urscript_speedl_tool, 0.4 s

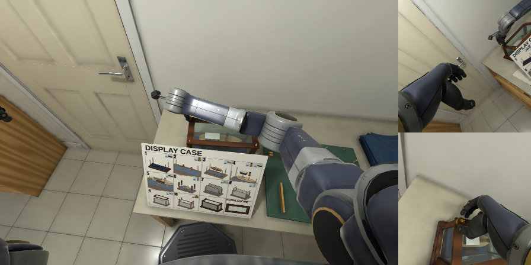R -33 592 477, 0 100 0, 41 0 91, 25, tips 15 27 124, 23 67 125, 6 67 125, -10 40 66, -21 39 59. L -456 317 208, 8 98 19, -36 21 -91, 66, tips 15 -6 125, 21 -87 125, 4 -87 125, -12 -88 122, -27 -89 109. Base. Head -9 56. Camera 1577, 0 83 55, 100 0 0

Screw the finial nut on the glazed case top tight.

speedl(in_tool([-0.003, -0.004, 0.000, 0.01, 0.00, -1.91]), a=5) # right
rq_move(189) # right
set_thumb([0.000, 0.000, 0.000]) # right
set_index([0.000, 0.000, 0.000]) # right
set_middle([0.000, 0.000, 0.000]) # right
set_ring([0.000, 0.000, 0.000]) # right
set_little([0.000, 0.000, 0.000]) # right
speedl(in_tool([-0.001, 0.000, 0.000, 0.00, 0.00, 0.00]), a=5) # left
rq_move(80) # left
set_thumb([0.000, 0.000, 0.000]) # left
set_index([0.000, 0.000, 0.000]) # left
set_middle([0.000, 0.000, 0.000]) # left
set_ring([0.000, 0.000, 0.000]) # left
set_little([0.000, 0.000, 0.000]) # left
set_base([0.000, 0.000, 0.000])
set_head([0.00, 0.00])
